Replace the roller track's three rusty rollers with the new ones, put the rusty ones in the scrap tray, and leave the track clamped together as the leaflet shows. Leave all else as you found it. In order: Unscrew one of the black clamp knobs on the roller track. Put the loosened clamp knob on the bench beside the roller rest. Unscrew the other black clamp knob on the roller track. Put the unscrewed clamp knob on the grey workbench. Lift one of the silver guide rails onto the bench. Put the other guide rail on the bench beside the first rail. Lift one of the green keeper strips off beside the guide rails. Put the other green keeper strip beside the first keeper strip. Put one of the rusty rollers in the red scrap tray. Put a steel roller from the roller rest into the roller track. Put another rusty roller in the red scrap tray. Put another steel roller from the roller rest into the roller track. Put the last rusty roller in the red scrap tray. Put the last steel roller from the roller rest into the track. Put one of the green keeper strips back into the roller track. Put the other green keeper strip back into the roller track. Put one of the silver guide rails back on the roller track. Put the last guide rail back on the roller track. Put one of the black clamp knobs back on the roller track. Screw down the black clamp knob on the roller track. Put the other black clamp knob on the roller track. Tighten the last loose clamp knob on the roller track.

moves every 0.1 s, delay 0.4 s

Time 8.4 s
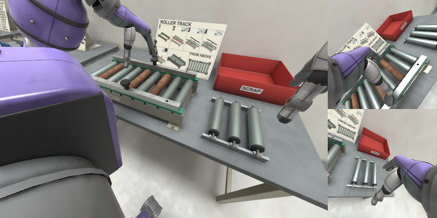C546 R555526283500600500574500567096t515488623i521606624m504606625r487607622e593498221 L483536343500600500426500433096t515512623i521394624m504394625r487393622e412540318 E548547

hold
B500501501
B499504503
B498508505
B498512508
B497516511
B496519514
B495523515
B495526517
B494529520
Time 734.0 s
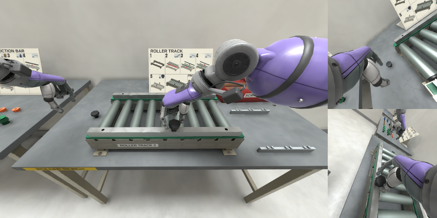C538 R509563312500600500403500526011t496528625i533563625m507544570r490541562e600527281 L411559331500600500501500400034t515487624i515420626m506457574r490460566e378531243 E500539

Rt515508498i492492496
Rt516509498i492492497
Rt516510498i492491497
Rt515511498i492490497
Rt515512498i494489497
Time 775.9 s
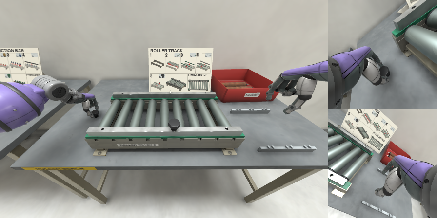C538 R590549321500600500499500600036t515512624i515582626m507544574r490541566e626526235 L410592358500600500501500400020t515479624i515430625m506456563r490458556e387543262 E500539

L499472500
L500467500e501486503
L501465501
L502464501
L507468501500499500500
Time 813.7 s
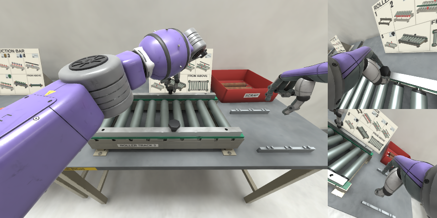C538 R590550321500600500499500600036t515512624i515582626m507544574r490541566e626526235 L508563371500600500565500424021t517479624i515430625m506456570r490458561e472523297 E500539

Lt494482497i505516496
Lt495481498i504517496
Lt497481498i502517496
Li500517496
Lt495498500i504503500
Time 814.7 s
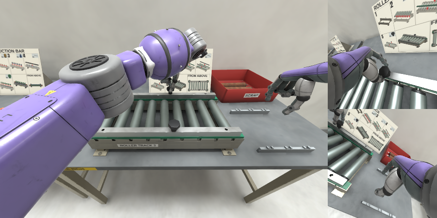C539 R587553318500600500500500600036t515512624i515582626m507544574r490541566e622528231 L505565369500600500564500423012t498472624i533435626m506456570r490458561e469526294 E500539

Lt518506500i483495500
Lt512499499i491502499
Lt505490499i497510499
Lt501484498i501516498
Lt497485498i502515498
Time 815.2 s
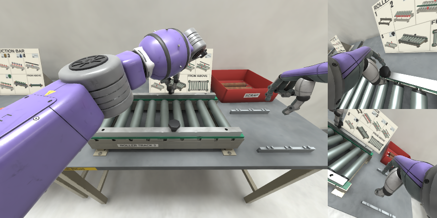C538 R590550321500600500499500600036t515512624i515582626m507544574r490541566e626526235 L508563371500600500565500424025t510481625i521427626m506456570r490458561e472523297 E500539

Li503514497
Lt496486497i504514496
Lt495485497i505515496
Lt494484497i505515496
Lt494483498i505516496
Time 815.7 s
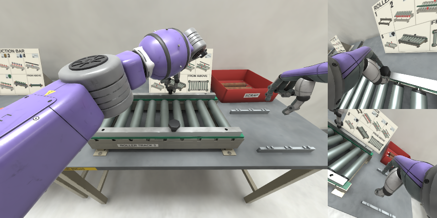C539 R587553318500600500500500600036t515512624i515582626m507544574r490541566e622528231 L505565369500600500564500423021t516479625i515430626m507456570r490458561e469526295 E500539

Lt495482498i504517496
Lt497481498i503517496
Lt499482498i500517496
Lt495497500i504504500
Lt495501500i504501500
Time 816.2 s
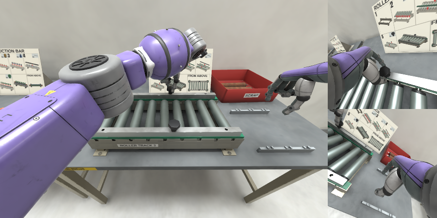C539 R587553318500600500500500600036t515512624i515582626m507544574r490541566e622528231 L505565369500600500564500423018t507477624i524432626m506456570r490458561e469526294 E500539

Lt495503500i504499500
Lt500505500i500497499
Lt508508500i492493500
Lt517508500i484492500
Lt519506500i481494500
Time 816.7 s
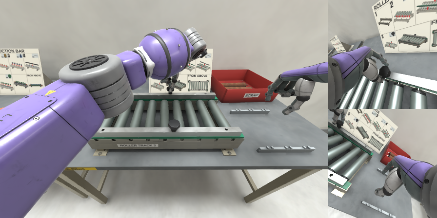C539 R587553318500600500500500600036t515512624i515582626m507544574r490541566e622528231 L505565369500600500564500423013t497473624i534435626m506456570r490458561e469526294 E500539

Lt514501499i487499499
Lt507493499i495507499
Lt502486498i500514498
Lt501484498i502516498
Lt497486497i502514497
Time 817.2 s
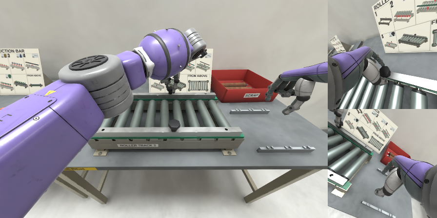C538 R590550321500600500499500600036t515512624i515582626m507544574r490541566e626526235 L508563371500600500565500424026t513482625i517427626m506456570r490458561e472523297 E500539

Lt496486497i503514496
Lt495486497i505514496
Lt494485497i506515496
Lt494483497i506515496
Lt495482498i505516496
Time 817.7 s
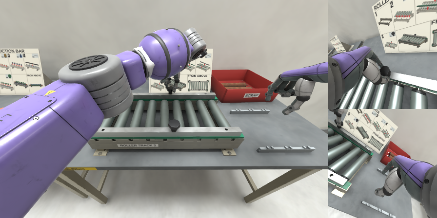C538 R590550321500600500499500600036t515512624i515582626m507544574r490541566e626526235 L508563371500600500565500424021t516479625i515430626m507456570r490458561e472523297 E500539

Lt497482498i504517496
Lt499482498i502517496
Lt501483498i499517496
Lt495499500i503502500
Lt495503500i504499500
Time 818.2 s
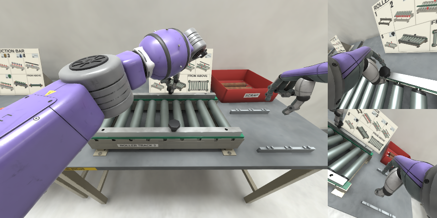C539 R587553318500600500500500600036t515512624i515582626m507544574r490541566e622528231 L505565369500600500564500423017t505476624i526432626m506456570r490458561e469526294 E500539

Lt497504500i501497500
Lt504507500i495494500
L500501500t514509500i487492500
Lt520508500i482493500
Lt517504500i485497500
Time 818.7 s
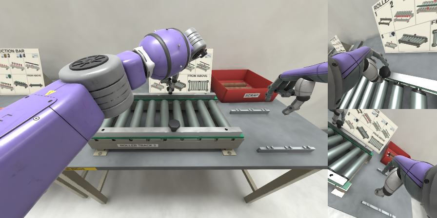C539 R587553318500600500500500600036t515512624i515582626m507544574r490541566e622528231 L505565369500600500564500423013t496473624i535435626m506456570r490458561e469526294 E500539

Lt510497499i492504499
Lt503489499i498511499
Lt500484498i501515498
Lt497486498i502514498
Lt497486498i503514497
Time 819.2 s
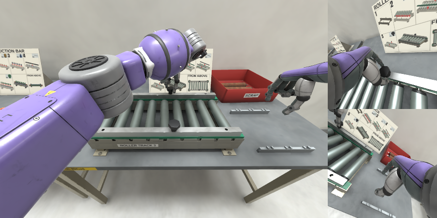C538 R590550321500600500499500600036t515512624i515582626m507544574r490541566e626526235 L508563371500600500565500424027t516483624i516427626m506456570r490458561e472523297 E500539

Lt495486497i504514496
Lt495485497i505515496
L500500500t494484497i506515496
Lt494483498i505516496
Lt495482498i504517496
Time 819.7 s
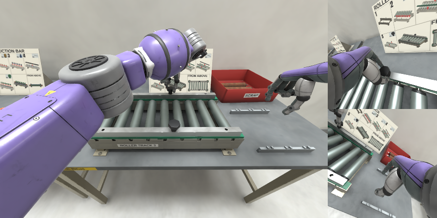C539 R587553318500600500500500600036t515512624i515582626m507544574r490541566e622528231 L505566369500600500564500423021t516479625i516430626m507456570r490458561e469526295 E500539

Lt497481498i502517496
Lt500482498i500517496
Lt496497500i504504500
Lt495501500i504500500
Lt496503500i503498500
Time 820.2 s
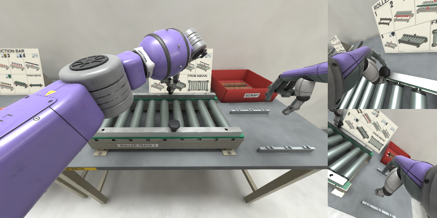C539 R587553318500600500500500600036t515512624i515582626m507544574r490541566e622528231 L505566369500600500564500423016t503475624i527433626m506456570r490458561e469526294 E500539

Lt501505500i498495499
Lt510508500i490492500
Lt518509500i483492500
Lt519506500i483495500
Lt513500499i489501499
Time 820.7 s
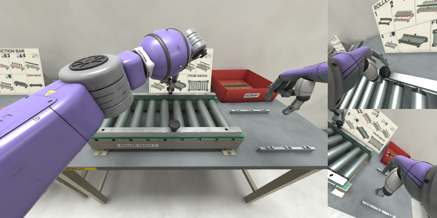C538 R590550321500600500499500600036t515512624i515582626m507544574r490541566e626526235 L508563371500600500565500424014t496474624i535434626m506456570r490458561e472523297 E500539

Lt505492499i496509499
Lt501485498i500515498
Lt497485498i502515498
Li502514497
Lt496486497i504514496
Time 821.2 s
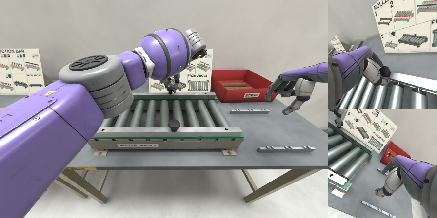C538 R590550321500600500499500600036t515512624i515582626m507544574r490541566e626526235 L508563371500600500565500424025t517481624i515427625m506456570r490458561e472523297 E500539

Lt495485497i505514496
Lt494484497i506515496
Lt494483497i506516496
Lt495482498i505517496
Lt497481498i503517496
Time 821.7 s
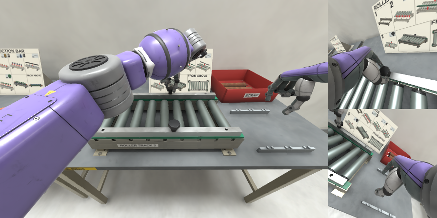C539 R587553318500600500500500600036t515512624i515582626m507544574r490541566e622528231 L505566369500600500564500423021t515479624i516431626m507456570r490458561e469526294 E500539

Lt499482498i500517496
Lt495496500i503504500
Lt495500500i503501500
Lt495502500i504499500
Lt498504500i501497500
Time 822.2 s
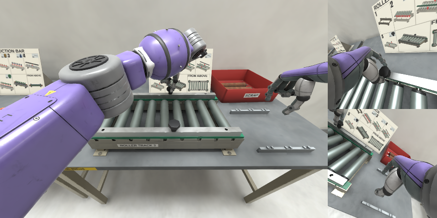C539 R587553318500600500500500600036t515512624i515582626m507544574r490541566e622528231 L505566369500600500564500423014t502474624i530434626m506456570r490458561e469526294 E500539

Lt506507500i494494500
Lt515509500i485492500
Lt520508500i481493500
Lt516503500i486498500
Lt509495499i494506499
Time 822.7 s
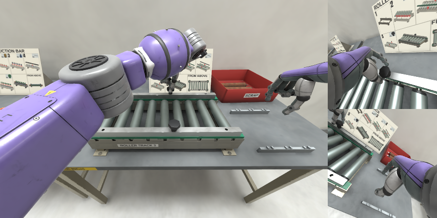C538 R590550321500600500499500600036t515512624i515582626m507544574r490541566e626526235 L508563371500600500565500424015t496475624i534433626m506456570r490458561e472523297 E500539

Lt503487498i500513498
Lt501484497i502516497
Lt497486498
Lt496486498i502514497
Lt495486497i504514496
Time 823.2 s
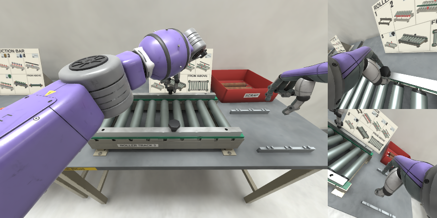C538 R590550321500600500499500600036t515512624i515582626m507544574r490541566e626526235 L508563371500600500565500424023t517481624i515429626m506456570r490458561e472523297 E500539

Lt494485497i505515496
Lt494484497i507515496
Lt494482497i506516496
Lt495481498i504517496
Lt497481498i501517496
Li499517496
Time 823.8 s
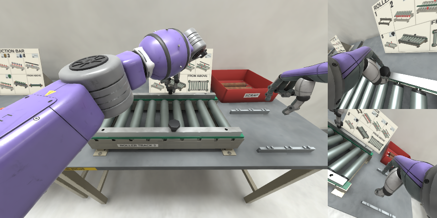C539 R587553318500600500500500600036t515512624i515582626m507544574r490541566e622528231 L505566369500600500564500423021t513479624i518431626m506456570r490458561e469526294 E500539

Lt495498500i503503500
Lt495502500i504499500
Lt496503500i502498500
Lt503506500i497495500
Lt512508500i489492500
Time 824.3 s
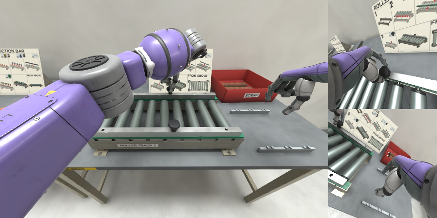C539 R587553318500600500500500600036t515512624i515582626m507544574r490541566e622528231 L506566369500600500564500423012t500473624i531435626m506456570r490458561e469526294 E500539

Lt519508500i482492500
Lt518506500i483495500
Lt511499499i490502499
Lt505490499i498511499
Lt501484498i501516498
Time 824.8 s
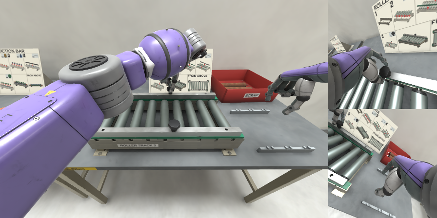C538 R590550321500600500499500600036t515512624i515582626m507544574r490541566e626526235 L508563371500600500565500424019t500477624i531431626m506456570r490458561e472523297 E500539

Lt497485498i502515498
Li502514497
Lt496486497i504514496
Lt495485497i505514496
Lt494484497i506515496
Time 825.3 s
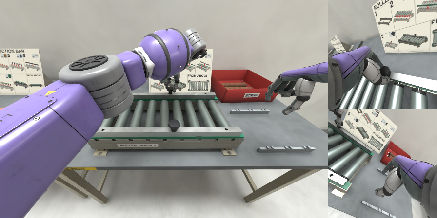C538 R590550321500600500499500600036t515512624i515582626m507544574r490541566e626526235 L508563371500600500565500424021t517479624i515430626m506456570r490458561e472523297 E500539

Lt494483497i505516496
Lt495482498i504516496
Lt497481498i503517496
Lt499482498i501517496
Lt495497500i504504500
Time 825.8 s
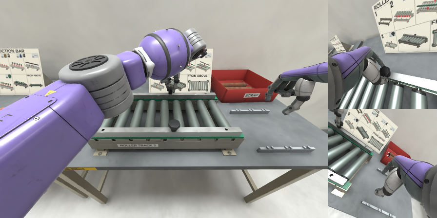C539 R587553318500600500500500600036t515512624i515582626m507544574r490541566e622528231 L505566369500600500564500423020t511478624i520431626m506456570r490458561e469526294 E500539

Lt495501500i503500500
Lt495503500i503498500
L500501500t500504500i500496499
Lt508507500i492493500
Lt516508500i484492500
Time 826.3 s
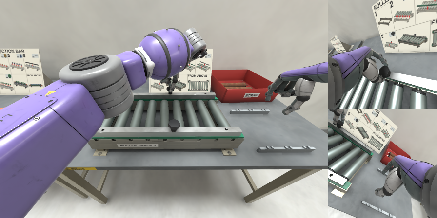C539 R587553318500600500500500600036t515512624i515582626m507544574r490541566e622528231 L505566369500600500564500423012t500472624i533436626m506456570r490458561e469526294 E500539

Lt519507500i481494500
Lt514502500i487500500
Lt507494499i495507499
Lt502486498i500514498
Lt501484497i502516497
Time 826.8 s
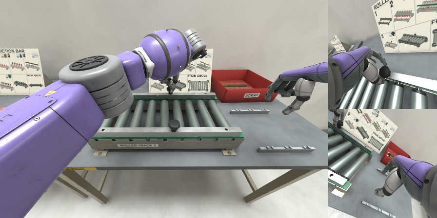C538 R590550321500600500499500600036t515512624i515582626m507544574r490541566e626526235 L508563371500600500565500424022t504479625i527428626m506456570r490458561e472523297 E500539

Lt497486497
Lt496486498i503514497
Lt495486497i505514496
Lt494485497i506515496
Lt494483497i506515496
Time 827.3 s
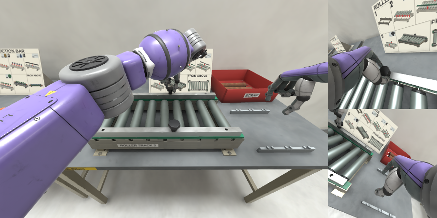C538 R590550321500600500499500600036t515512624i515582626m507544574r490541566e626526235 L508563371500600500565500424021t517479624i514430626m507456570r490458561e472523297 E500539

Lt495482498i505516496
Lt496481498i504517496
Lt498481498i502517496
Li499517496
Lt495499500i503502500
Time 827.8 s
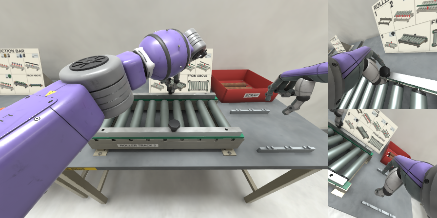C539 R587553318500600500500500600036t515512624i515582626m507544574r490541566e622528231 L505566369500600500564500423019t508478624i523431626m506456570r490458561e469526294 E500539

L499500500t495503500i504499500
Lt497504500i502497500
Lt504507500i495494500
Lt514509500i487492500
Lt519508500i481493500
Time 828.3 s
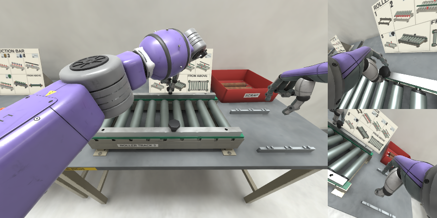C539 R587553318500600500500500600036t515512624i515582626m507544574r490541566e622528231 L505566369500600500564500423012t498472624i533436626m506456570r490458561e469526294 E500539

Lt517504500i485497500
Lt510497499i492504499
Lt504489498i499511498
Lt501484497i501515497
Lt497485498i502514498
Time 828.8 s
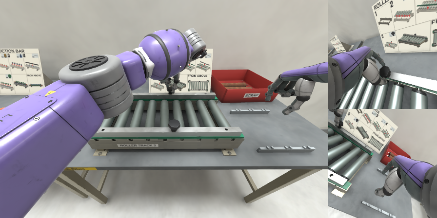C539 R587553318500600500500500600036t515512624i515582626m507544574r490541566e622528231 L505566369500600500564500423026t511482625i519427626m506456570r490458561e469526295 E500539

Li502514497
Lt496486498i504514497
Lt495485497i505514496
Lt494484497i506515496
Lt494482497i506516496
Lt495481498i505516496
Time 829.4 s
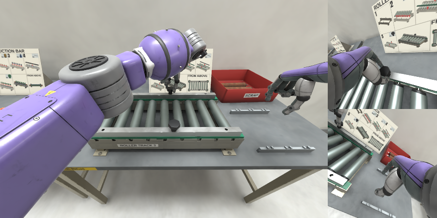C539 R587553318500600500500500600036t515512624i515582626m507544574r490541566e622528231 L505566369500600500564500423021t516479624i515431626m507456570r490458561e469526295 E500539

Lt497481498i502517496
Li499517496
Lt495498500i503503500
Lt495501500i504500500
Lt495503500i503498500
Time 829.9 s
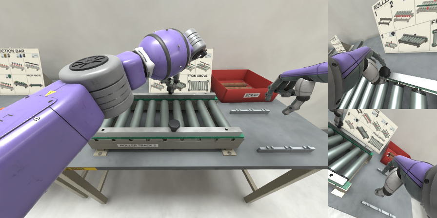C539 R587553318500600500500500600036t515512624i515582626m507544574r490541566e622528231 L505566369500600500564500423017t505476624i527433626m506456570r490458561e469526294 E500539

Lt501505500i499496500
Lt510508500i491492500
Lt518508500i483492500
Lt519506500i482494500
Lt513500499i489501499
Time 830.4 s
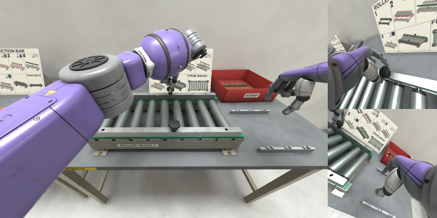C538 R590550321500600500499500600036t515512624i515582626m507544574r490541566e626526235 L508563371500600500565500424014t496474624i534435626m506456570r490458561e472523297 E500539

Lt506492499i496509499
Lt502485498i501515498
Lt497485498i502515498
Li502514497
Lt496486497i503514496
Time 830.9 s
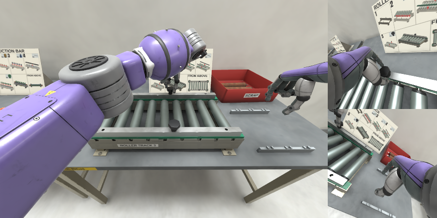C538 R590550321500600500499500600036t515512624i515582626m507544574r490541566e626526235 L508563371500600500565500424027t516482624i515426626m506456570r490458561e472523297 E500539

Lt495485497i504514496
Lt494484497i506515496
Lt494483497i506515496
Lt495482498i506516496
Lt496481498i503517496
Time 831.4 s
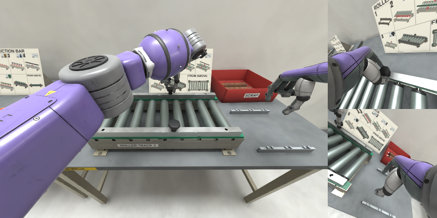C539 R587553318500600500500500600036t515512624i515582626m507544574r490541566e622528231 L505566369500600500564500423021t515479624i515431626m506456570r490458561e469526295 E500539

Lt499482498i501517496
Lt495496500i504504500
Lt495500500i503501500
Lt495502500i504499500
Lt499504500i501497500
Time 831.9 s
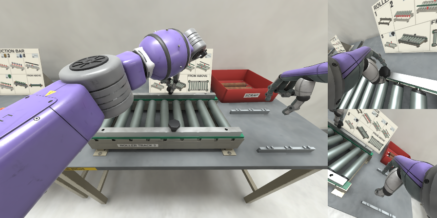C539 R587553318500600500500500600036t515512624i515582626m507544574r490541566e622528231 L505566369500600500564500423015t503475624i528433626m506456570r490458561e469526294 E500539

Lt506507500i494494500
Lt515509500i485492500
Lt520507500i481493500
Lt516503500i486498500
Lt508495499i493505499
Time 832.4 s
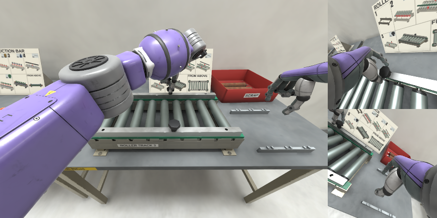C538 R590550321500600500499500600036t515512624i515582626m507544574r490541566e626526235 L508563371500600500565500424014t496474624i535434626m506456570r490458561e472523297 E500539

Lt502487498i499513498
Lt501484497i502516497
Lt497486497
Lt496486498i503514497
Lt495486498i504514497
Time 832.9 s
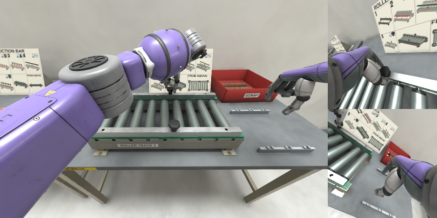C538 R590550321500600500499500600036t515512624i515582626m507544574r490541566e626526235 L508563371500600500565500424025t517482624i515427626m506456570r490458561e472523297 E500539

Lt494485497i505515496
Lt494484497i506515496
Lt495482497i506516496
Lt496482498i505517496
Lt498481498i502517496
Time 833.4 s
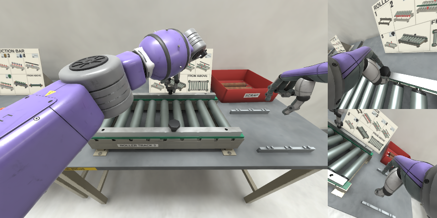C539 R587553318500600500500500600036t515512624i515582626m507544574r490541566e622528231 L505566369500600500564500423021t514479624i516430626m507456570r490458561e469526295 E500539

Li499517496
Lt496498500i503502500
Lt495502500i504499500
Lt496503500i502497500
Lt502506500i497495500
